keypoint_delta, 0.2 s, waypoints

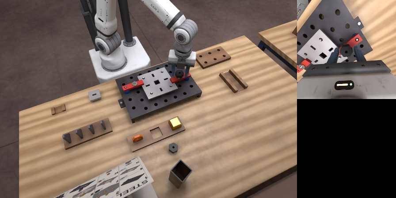R 116 635 561, 0 100 0, 98 0 -19, 49. Base. Camera 1522, -4 83 55, 100 5 0

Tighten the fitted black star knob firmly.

R500500499500499469497499532
